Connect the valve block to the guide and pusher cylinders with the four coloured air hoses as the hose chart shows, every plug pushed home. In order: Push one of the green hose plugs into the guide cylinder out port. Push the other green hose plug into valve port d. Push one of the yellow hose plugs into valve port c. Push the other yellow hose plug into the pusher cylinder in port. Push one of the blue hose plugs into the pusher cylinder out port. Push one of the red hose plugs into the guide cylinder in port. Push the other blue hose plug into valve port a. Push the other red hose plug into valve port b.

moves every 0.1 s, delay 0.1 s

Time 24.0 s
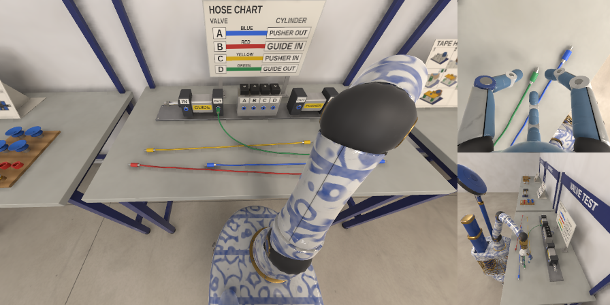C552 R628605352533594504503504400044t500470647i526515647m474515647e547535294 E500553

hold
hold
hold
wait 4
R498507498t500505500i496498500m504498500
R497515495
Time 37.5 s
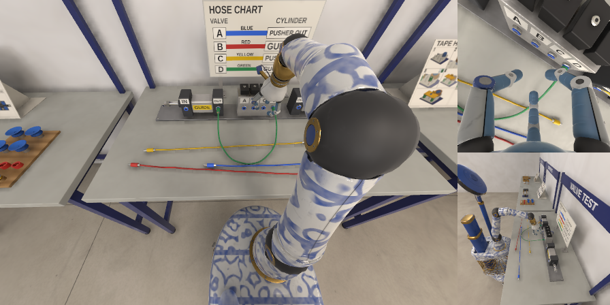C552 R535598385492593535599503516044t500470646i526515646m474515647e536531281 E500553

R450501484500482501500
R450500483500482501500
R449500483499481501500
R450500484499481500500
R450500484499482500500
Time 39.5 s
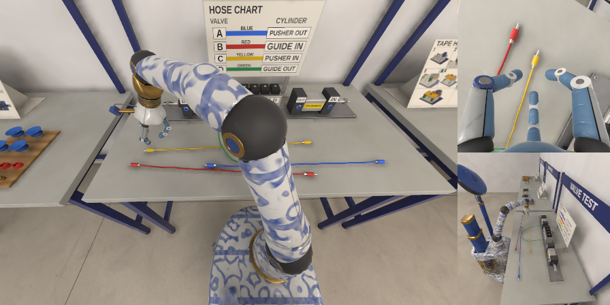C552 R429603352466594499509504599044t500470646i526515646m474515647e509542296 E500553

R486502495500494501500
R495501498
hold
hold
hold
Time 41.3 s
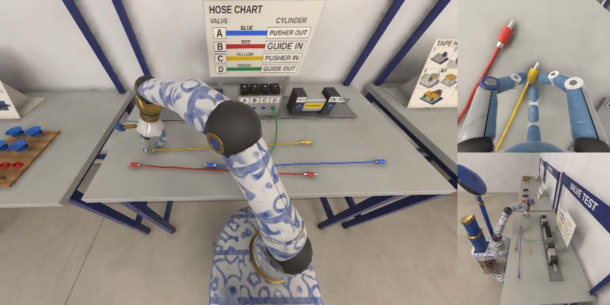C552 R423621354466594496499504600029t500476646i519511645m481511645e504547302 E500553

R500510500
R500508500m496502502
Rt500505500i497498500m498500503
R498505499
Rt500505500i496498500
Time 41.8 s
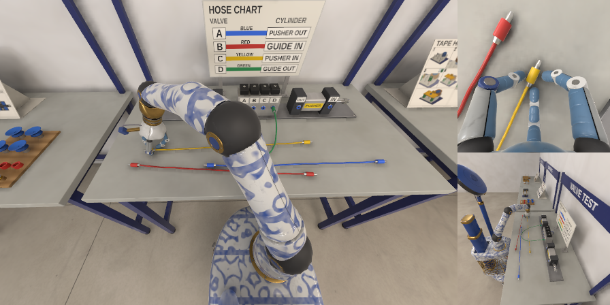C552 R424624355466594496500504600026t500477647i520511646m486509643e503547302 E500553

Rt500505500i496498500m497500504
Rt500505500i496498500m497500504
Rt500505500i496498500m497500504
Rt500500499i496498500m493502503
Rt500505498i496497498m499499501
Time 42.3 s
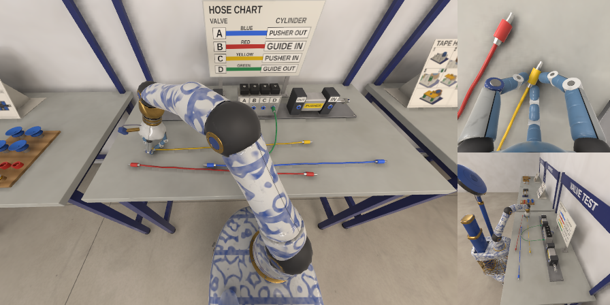C552 R424623354466594496500504600017t500482647i515509647m489508644e503547302 E500553

Rt500514493i486491491m509493494
Rt500522489i477486484m519488488
Rt500524487i475484481m521486485
Ri480484484
hold
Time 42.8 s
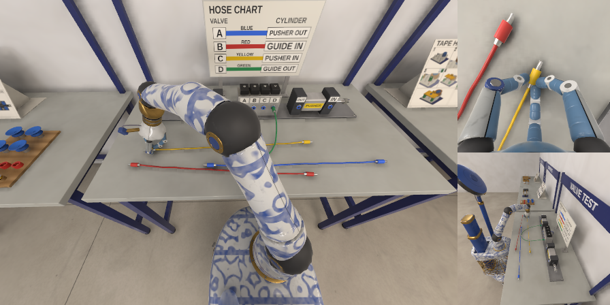C552 R423624354466594496499505600008t500484646i506509643m494507641e503547302 E500553

hold
R499494501
R500483501
R505471501500502500500t500520489i485486487m514488489
R512467502500505500500t500516492i490488492m509491494
R526473505500510500500
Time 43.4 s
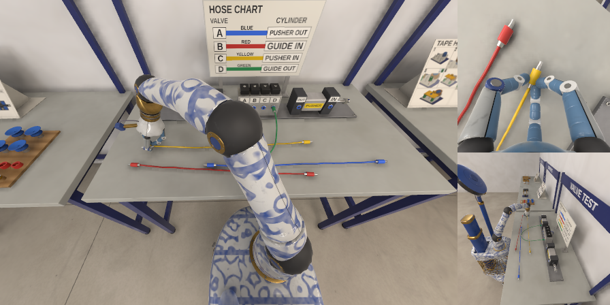C552 R425615355466594496502505600008t500484646i506509643m494507642e506545300 E500553

R539481508500515499500
R547486511500518499500t500517492
R548488511500518499500t500519490i487487489m513489491
R549489511500519500500t500521489i484485487m515488489
R550490510500519499500t500524487i482484484m518486486
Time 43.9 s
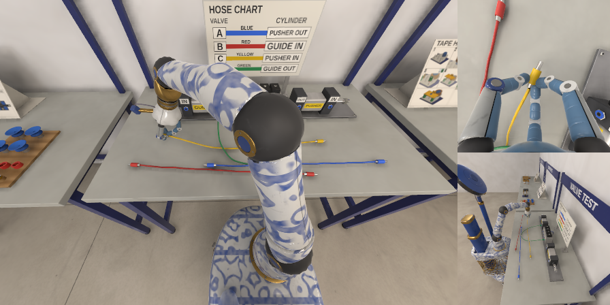C552 R447606360466594507530504595008t500484646i506509643m494507642e519536290 E500553

R550492510500519499500
R550493511500519499500i481484484
R551495512500519499500
R552496512500519499500
R553498512500519499500
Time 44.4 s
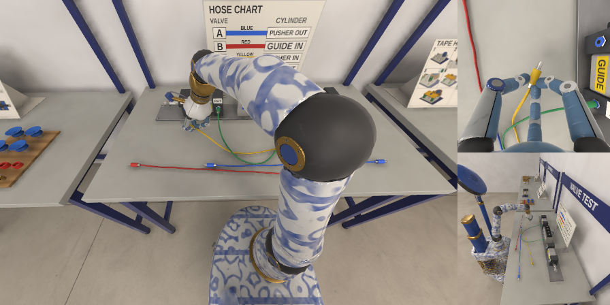C552 R474603366470594518562504579008t500485646i506509643m495508642e530532281 E500553

R552499511500519499500
R552501512500519499500
R553501512499518499500
R553501512499518499500
R552501512500519499500
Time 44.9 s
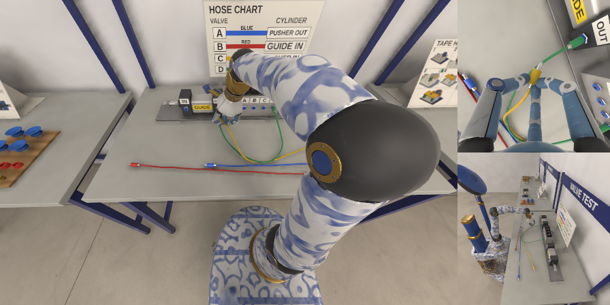C552 R503602372479594527585504553008t500485646i506509643m495507642e536531276 E500553

R553502512500519499500
R553501512500519499500t500521488i484485486m515487488
R553501513500519499500t500523487i482484485m516486487
R551501513500519499500t500520489i485485487m514488489
R545504513500517499500t500518491i487487490m511489492
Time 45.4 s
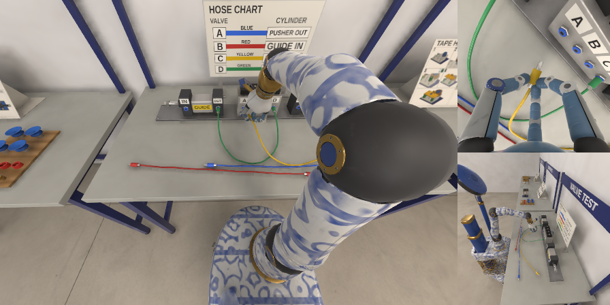C552 R532603379490594532598504520008t500485646i506509643m495507642e538531278 E500553

R536506514500515499500t500520489i485485487m514488489
R522509518501512499500t500523487i482484485m516486487
R510513522501509499500t500522488i483485486m515487488
R502513520500507499500t500523487i482484485m516486487
R500511516500505499500t500524486i481483483m518486485
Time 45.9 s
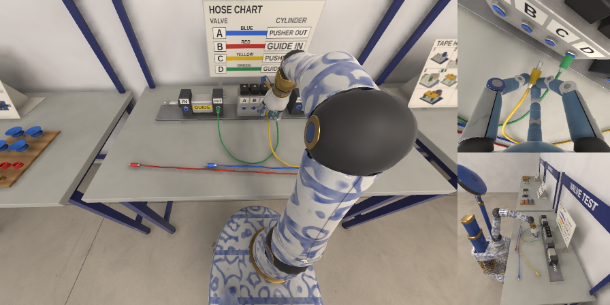C552 R545607387497594534600503499008t500485646i506509643m494507642e537532286 E500553

R499505509t500522488i484485486m515487488
R499502503501501500500t500517491i488487490m510490492
hold
hold
hold
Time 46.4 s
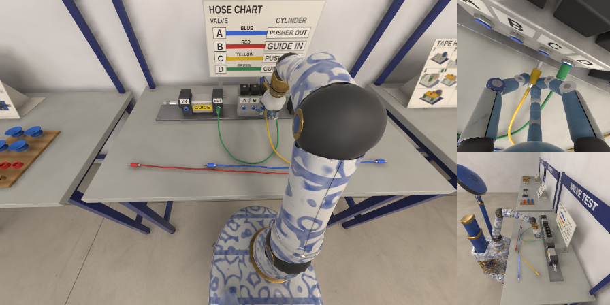C552 R545610391500594534600503494008t500484646i506509643m494508642e535534290 E500553

hold
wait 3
R499498502498500500500
R498497505496499500500
R499498507497499500500
R500499507498500500500
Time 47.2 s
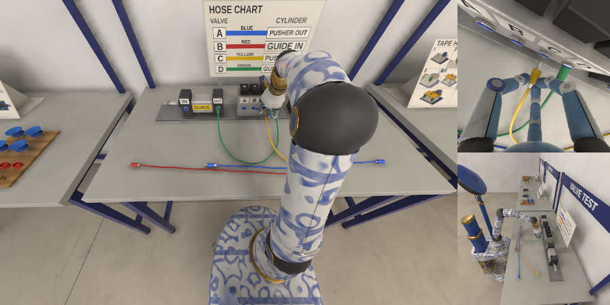C552 R545610393499595531600502494008t500484646i506509643m494508642e535535294 E500553

R500499506
R499500506
R500500505
R500500505
Rt500519490i487487489m512489491e496501503
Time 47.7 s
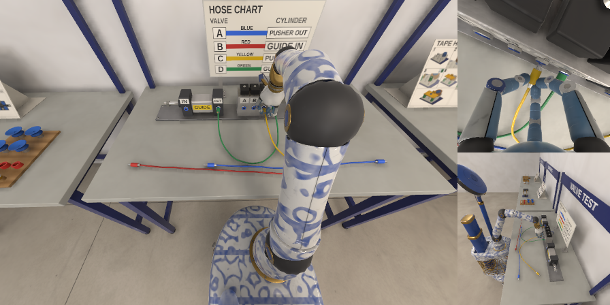C552 R545610395500596529600502494008t500484646i505509643m494508642e534536297 E500553

Rt500521489i485485487m515487489
Rt500523487i482484485m517486486
Rt500524486i481483483m519485485
hold
hold
R501500503501499500500
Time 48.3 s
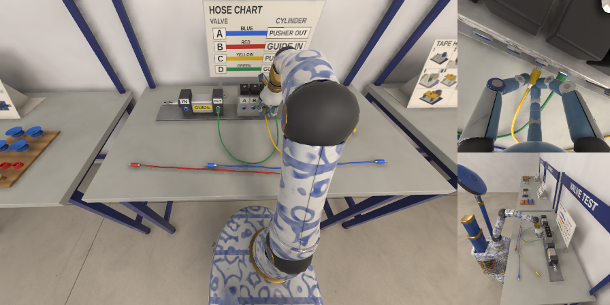C552 R545610396500596530600502494008t500485646i505509643m494507642e533536297 E500553

R501500504502499500500
R500500506
R500500507
R500500509m518486485
R500500511i482483484
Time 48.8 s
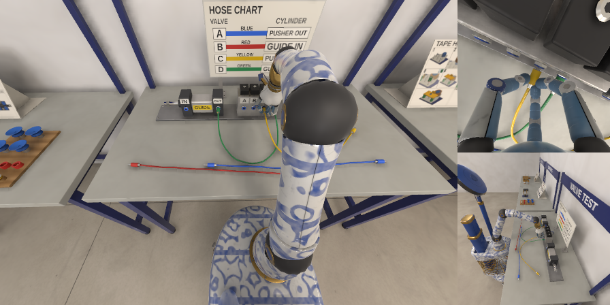C552 R545610398499595530600502495008t500485646i504509643m493507643e533537299 E500553

R500500512
R500501512
R500500510
hold
hold
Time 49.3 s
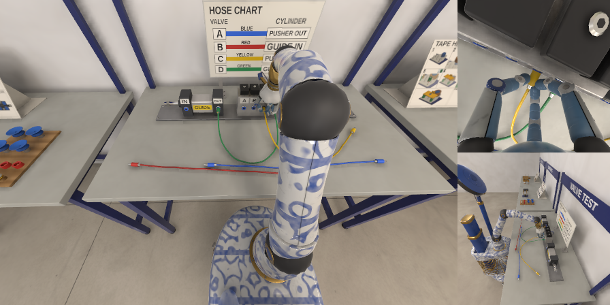C552 R545610399499595530600502495008t500485646i503509643m492508643e533538301 E500553

R500500508
R500500505
R501500501
R501500498501500500500
R500500495
hold
R500500497t500522488i484484486m516487488
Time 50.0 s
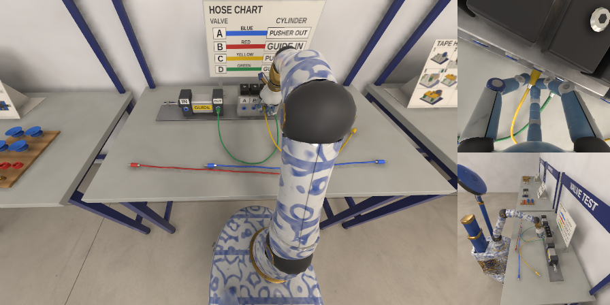C552 R545610397499595531600502496008t500485646i505509644m494507642e533537298 E500553

Rt500524486i482483483m518486486
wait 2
Rt500513494i490491493m510492494
Rt500499500i499500500m500499500
Ri501500500m499500500
Rt500499500i501501500m498501500
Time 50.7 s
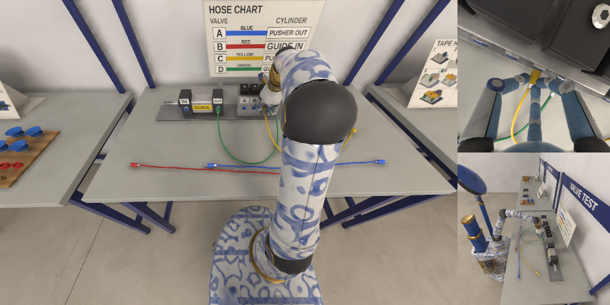C552 R545610397499595531600502495010t500483647i506510645m494508643e533537298 E500553

Rt500499499i501501499
Rt500498499i501501499m497501499
Rt500496499i503502499m496502500
Rt500497500m496502500
Ri503501501m497501501
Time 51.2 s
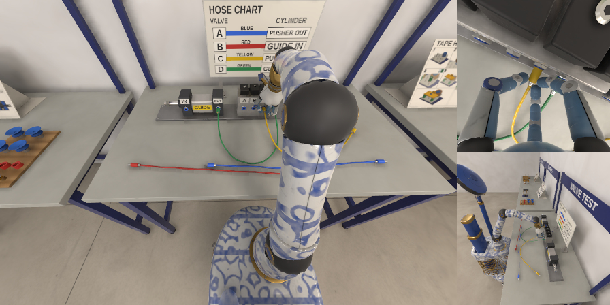C552 R545610397499595531600502496017t500480646i509511644m490510642e533537298 E500553

Ri506500502m496500502
Ri507499502m495500503
Ri506499502m495500503
Ri504499501m496501502
Ri503500501
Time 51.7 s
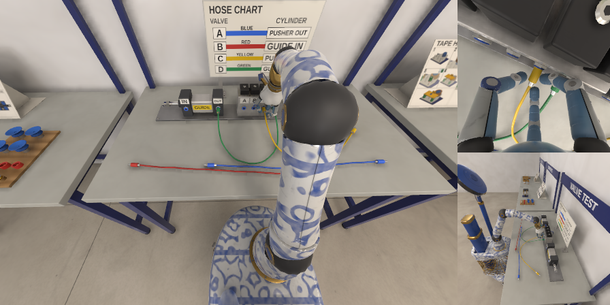C552 R545610397499595531600502496025t500479646i516511646m484510646e533537298 E500553

hold
R500495498t500498500i505501501m496501501
R501486494i506501501
R505476490500501500500t500494500i507503500m494503500
R511469487500503500500t500493500i506504500m493504500
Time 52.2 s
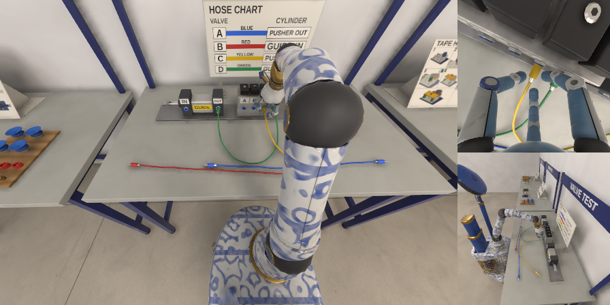C552 R545604395499595531600502495033t500476646i522512647m479512647e534535294 E500553

R524475487500505500500
R541488490500509500500
R552499494500511500500m499501500
R555502495500512500500
R555502495500512500500
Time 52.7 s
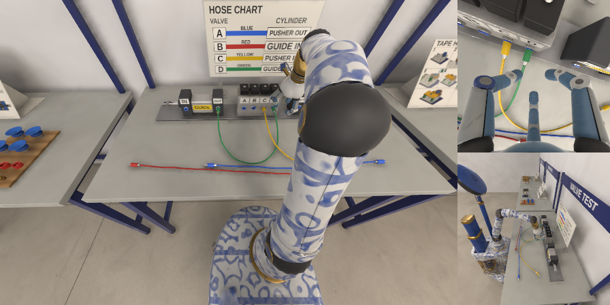C552 R567598390504595532598503479044t500470646i526515647m474515647e539534292 E500553

R556501495500512500500
R555501495501513500500
R555500495501513500500
R554500495501512499500
R555500495501512499500
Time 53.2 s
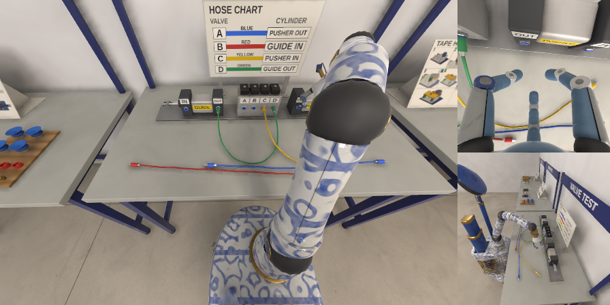C552 R597598387511595531590504457044t500470646i526515647m474515647e545537299 E500553

R555501495501512499500
R556502495501512500500
R555505495501512500500
R554508495501512499500
R552510495501512499500
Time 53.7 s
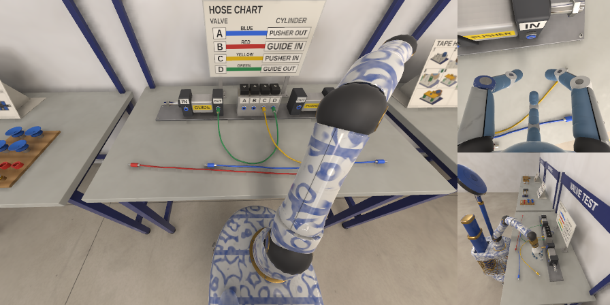C552 R626601384517594528579504439044t500470646i526515647m474515647e556544309 E500553

R550511495501511499500
R541510496501509499500
R529507497501507499500
R516504498
hold
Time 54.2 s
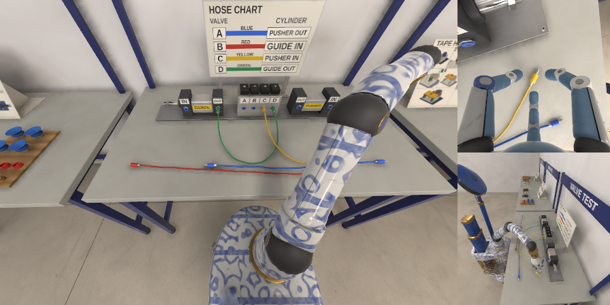C552 R645605381521594527569505428044t500470646i526515647m474515647e567552315 E500553

R501500500
hold
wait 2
R500506498t500502500i497498500m502498500
R500515494t500504500i496497500m504497500
R500523491t500501500i499499500m501499500
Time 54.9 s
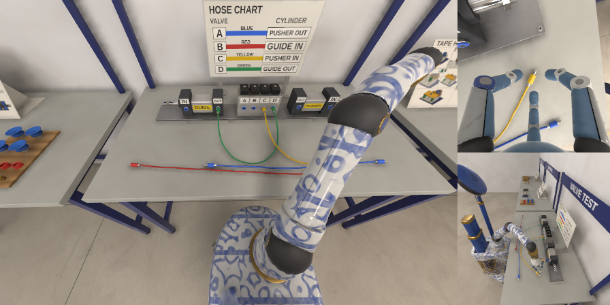C552 R646606381522594527569504428044t500471646i526515647m474515647e567552315 E500553

R500528489t500507498i491495497m509495497
R500526491t500502500i498499500m502499500
R500520493t500506498i492495497m508496497
R500516496t500512496i485491493m515491493
R500514499t500499501i502501501m498501501
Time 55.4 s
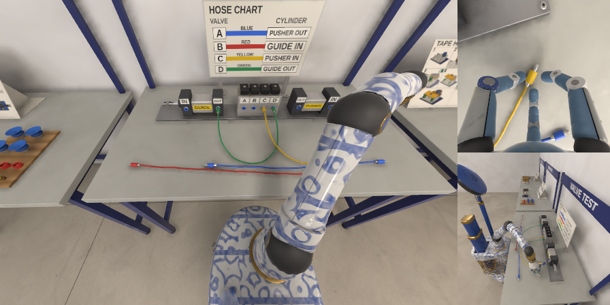C552 R646620376522594527569505428027t500477645i518510645m482510645e565550313 E500553

R499512500
R500510500t500492503
R500507500t500496501m493504503
Rm490506504
Rt500505500i496498500m496502504
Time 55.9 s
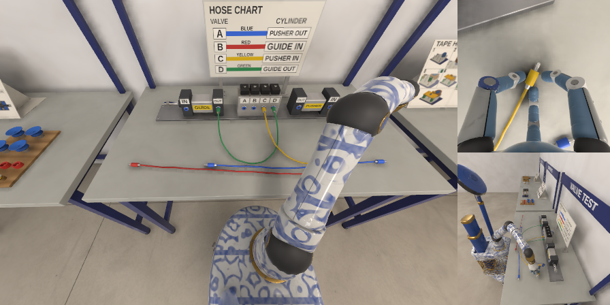C552 R646624376522594527569504428027t500475646i521512647m487508642e565550314 E500553

Rt500505500
hold
Rt500505500i496498500m497501504
Ri496498500m497501504
Rt500505500i496498500m497501504
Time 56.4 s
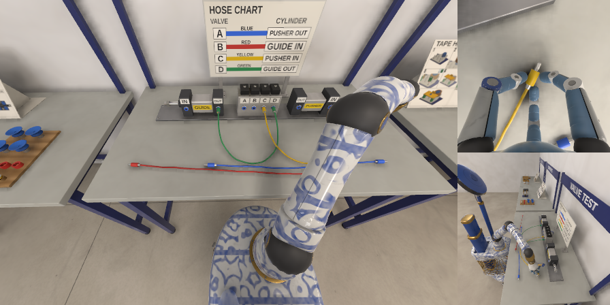C552 R646623376522594527569505428019t500480647i516509647m488507643e565550314 E500553

Rt500500499i496497500m493503504
Rt500502499i499499499m495502502
Rt500510496i489493494m505496498
Rt500520491i480488486m515491491
Rt500525487i474484481m522486485
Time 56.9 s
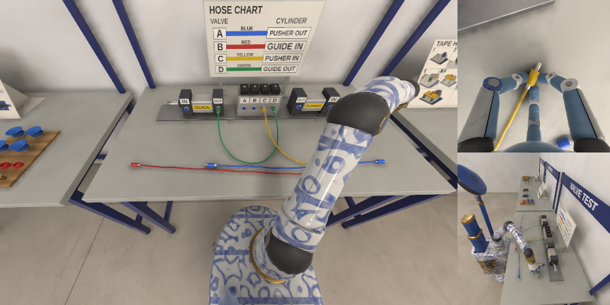C552 R646624376522594527569505428014t500482646i511507645m490507643e565550314 E500553

Ri480485484
Ri485485487
Ri487485488m518486486
Ri487484488m517485486
hold
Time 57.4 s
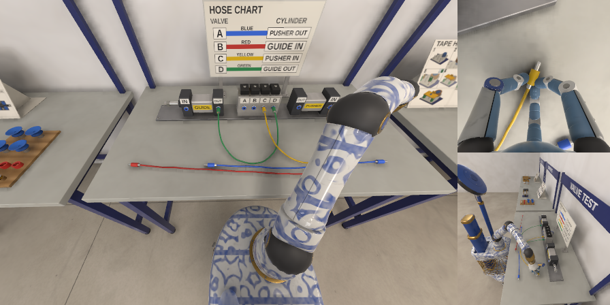C552 R645624376522594528569505428008t500483646i505507643m493506642e566550314 E500553

hold
R501495499
R501484499i488483489m517484486
R499471500499499500500t499522488i491484491m514485488
R496465501499496500500t499518491i497487495m509488492
R491467503500491500500t500519491i487489490m512491492
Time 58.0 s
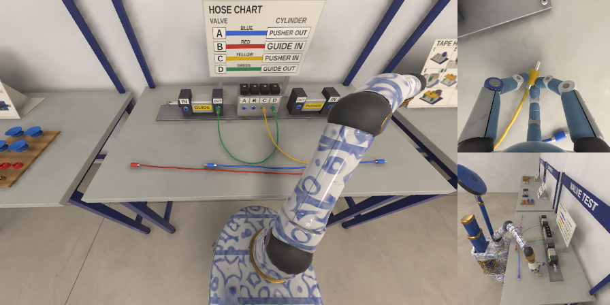C552 R645615376521594527570505429008t500482646i505507643m493506642e565549312 E500553

R486471504500486499500t500521489i484487487m515489489
R483477505500483499500t500519490i486489489m512491491
R482483505500481500500t500519491i487488490
R481491505500481501500t500521489i485487487m515489488
R481497506500482500500t500523488i482485485m518487486
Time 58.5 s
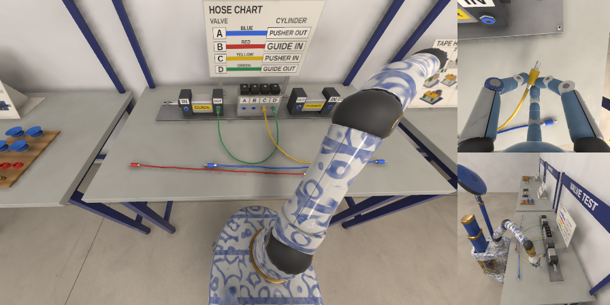C552 R637603379514594532587503451009t500483646i505507643m493507643e564546308 E500553

R480501507500482500500t500524487i481485484m519486485
R480502506500481500500t500521489i484486487m516488488
R483505508500483500500t500518491i487488490m512490491
R486507511500486501500t500520489i485486487m515488488
R491511516500490501500t500519490i486487489m514489490
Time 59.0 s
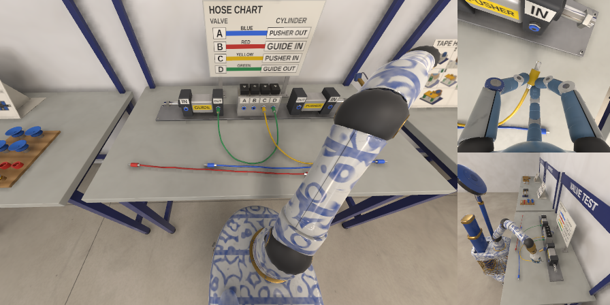C552 R627604382504594534598503479008t500483646i505508643m493507643e563545307 E500553

R496514520500493500500t500517492i489488491m511491492
R498513520501496500500
R499510516501498500500
R500505508
hold
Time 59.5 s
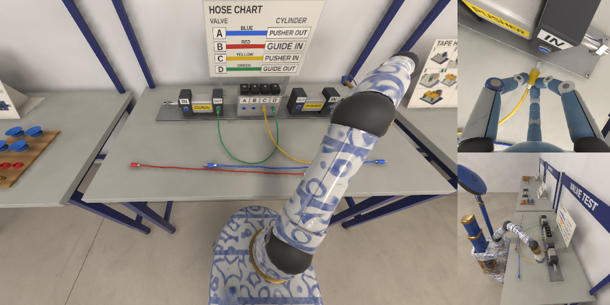C552 R625610392500594535600503491009t500483647i505508643m493507643e566550313 E500553

hold
hold
R500500500
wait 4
R500499504499500500500
R500499508498500500500
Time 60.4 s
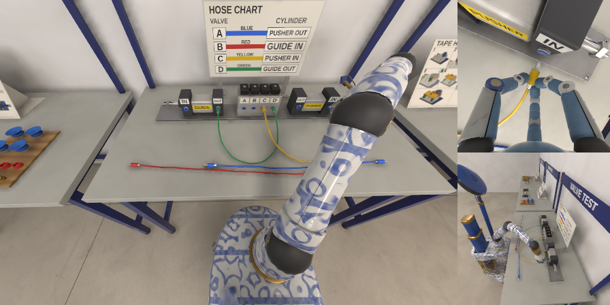C552 R625610393500594534600503491009t500483647i505508643m493507643e567551313 E500553

R500500509
R499500506
R499500505
R500499506
R500499505
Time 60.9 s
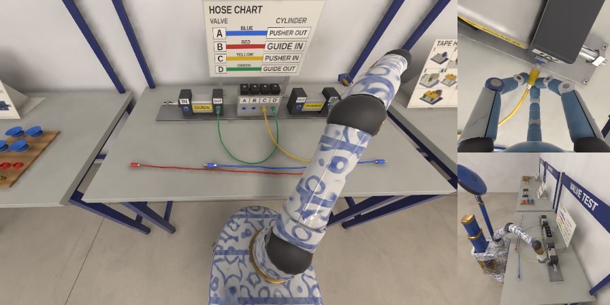C552 R624610396500594533600503491009t500483647i505508643m493507643e568553316 E500553

R500500504
Rt500520490i487487489m514489490
R500500503t500522487i484486486m517488487
Rt500524486i482484484m519486485
R500500502500500500500
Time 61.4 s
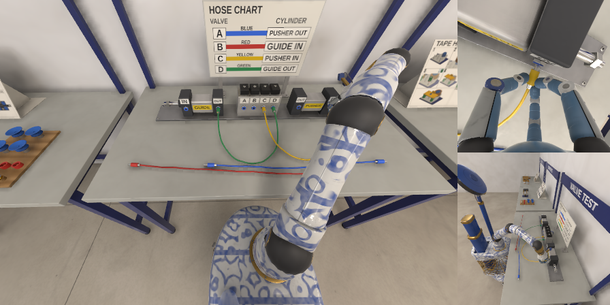C552 R625610397500594533600503491008t500483646i504508643m493507643e569555317 E500553

hold
hold
R500500502501501500500
R500501503
R499501504501501500500
R499501505502501500500
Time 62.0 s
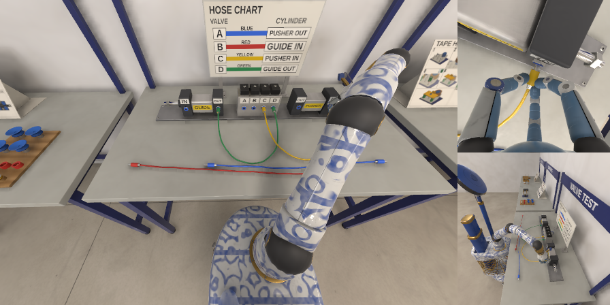C552 R624610398500594534600503491008t500483646i504508643m493507643e568555317 E500553

R500500506501501500500
R500499507
R500500510
R499500511
R499501512
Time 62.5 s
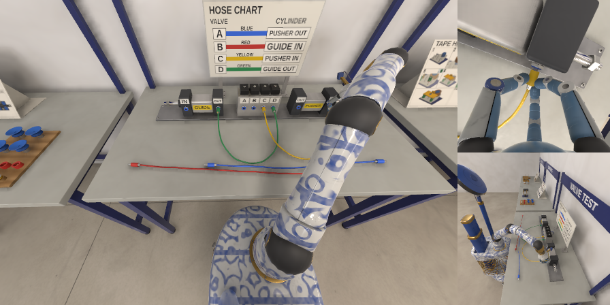C552 R624610400500594534599504490008t500483646i504508643m492507643e569556319 E500553

R500501511
hold
hold
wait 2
R500501505
R500501502
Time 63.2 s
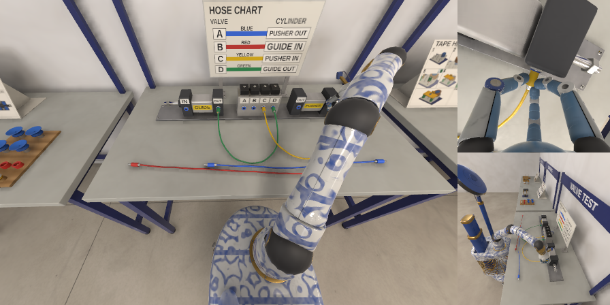C552 R625610400500594534599504490008t500483646i503508643m491507643e570557320 E500553

R500501498
R500501496
hold
R500500498i481484483
hold
hold
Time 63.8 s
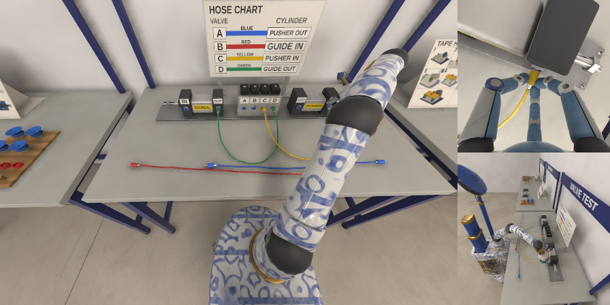C552 R624610399500594535599504490008t500483646i504508643m493507643e568555317 E500553

hold
Rt500512494i490492492m509493494
Rt500501500i499500500m501500500
Rt500499500i501500500m499500500
Rt500499500i501501500m498500500
Rt500499499i501501499m498500499
Rt500498499i502501499m497501499
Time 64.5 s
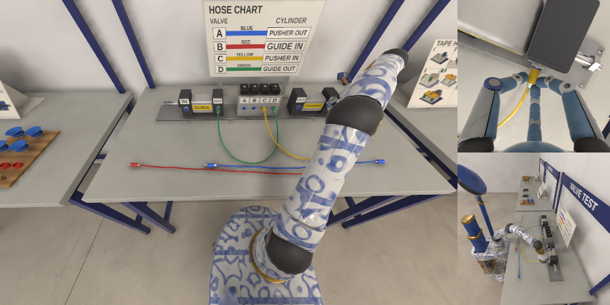C552 R624610399500594535599504490013t500480647i507509644m491508643e568555317 E500553

Rt500498499m497501500
hold
Ri506502502m497501502
Ri508501503m495501503
Ri508501503m495501503
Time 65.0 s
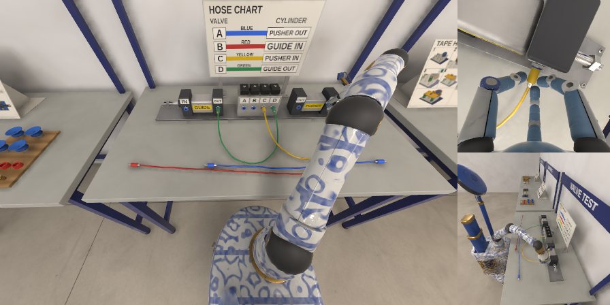C552 R624610399500594535599504490020t500478646i512511644m487509644e568555317 E500553

Rt500500501i506500502m495501502
hold
R500495498t500498501i505501501m495502501
R500485494t500498500
R501476488500502500500t500495499i505503500m495503500
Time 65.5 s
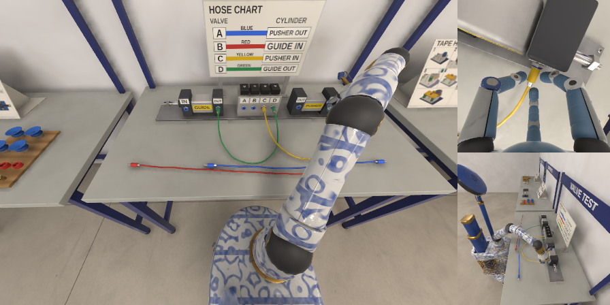C552 R624608397500594535599503490029t500477647i519511647m481511646e568554316 E500553

R502469482500504500500t500493500i507504500m493504500
R505473478500509500500t500494500
R509487477500515501500
R511499477499518501500
R512502476499519500500
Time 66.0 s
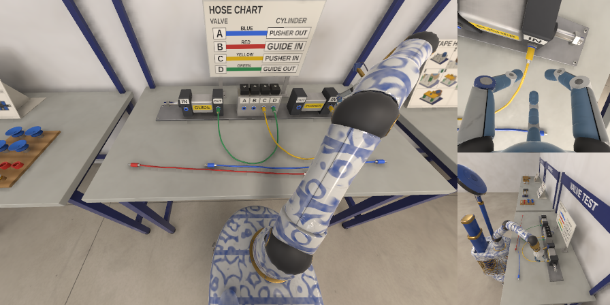C552 R627598388506594535596504473044t500470647i526515647m474515646e565548311 E500553

R511501476500519500500e486490491
R511501477500519500500e487491493
R511501477499519500500
R512500476499519500500
R512500477499520500500
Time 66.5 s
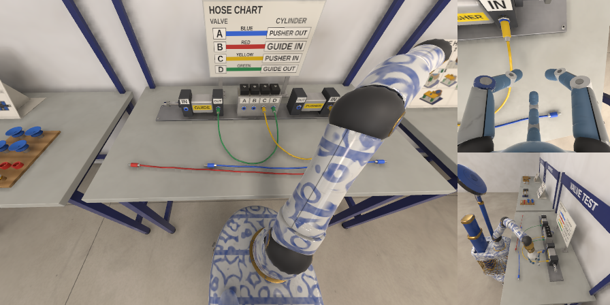C552 R635599373518594530579504439045t500470647i526515647m474515646e559542305 E500553

R511500477499520500500
R511500477499519500500
R512500476500519500500
R512500477500519500500
R512501477499519500500
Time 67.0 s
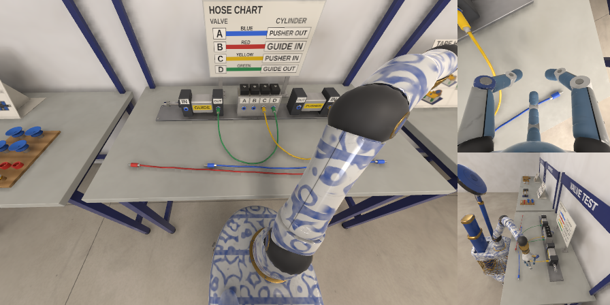C552 R641599361527594522552505415045t500470647i526515647m474515646e556540302 E500553

R511503477499519500500
R512504477499519500500
R512506477499519500500
R512508478500520500500
R511509478500519500500
